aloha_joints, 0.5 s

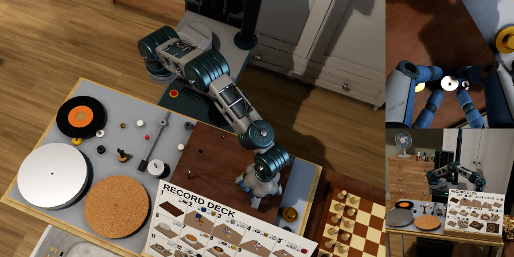R joints 15 -77 52 61 0 67 52, 458 405 837, 0 0 -100, 98 18 0, 40, tips 0 -30 157, 29 0 157, 0 29 157, -29 0 157. Torso joints 530. Base. Camera 907 370 2053, -41 -18 -89, -42 91 1
[0.260, -1.342, 0.904, 1.064, -0.003, 1.171, 0.908, 0.25, 0.000, -0.030, 0.157, 0.029, 0.000, 0.157, 0.000, 0.029, 0.157, -0.029, 0.000, 0.157, 0.530, 0.000, 0.000, 0.000]

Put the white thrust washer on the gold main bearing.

[0.248, -1.328, 0.870, 1.058, -0.004, 1.211, 0.908, 0.25, 0.000, -0.030, 0.157, 0.030, 0.000, 0.157, 0.000, 0.030, 0.157, -0.030, 0.000, 0.157, 0.530, 0.000, 0.000, 0.000]
